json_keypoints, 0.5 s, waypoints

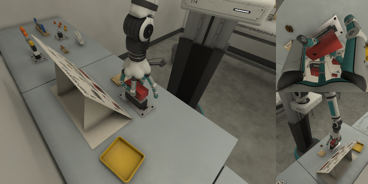R 520 -91 917, -1 -3 -100, 98 -18 0, 43, tips 0 -29 146, 89 -29 145, 17 24 145, -17 24 146, -90 -29 145. Base. Camera 862 157 1334, -57 -39 -73, -59 81 3
{"arm": {"points": [520.7, -87.6, 1037.4, 488.5, -85.8, 917.5, 550.7, -96.9, 917.3], "thumb": [0.0, -29.3, 146.4], "index": [89.0, -28.9, 145.1], "middle": [17.4, 24.5, 145.4], "ring": [-17.2, 23.9, 145.9], "little": [-89.7, -29.4, 145.1]}, "base": [0.0, 0.0, 0.000]}

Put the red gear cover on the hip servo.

{"arm": {"points": [521.1, -86.3, 1034.6, 496.0, -85.7, 914.8, 543.9, -94.3, 914.6], "thumb": [0.0, -3.5, 132.9], "index": [90.0, -28.9, 145.1], "middle": [13.3, 4.5, 136.4], "ring": [-10.1, 0.0, 133.9], "little": [-89.4, -29.4, 145.2]}, "base": [0.7, 0.0, 0.000]}
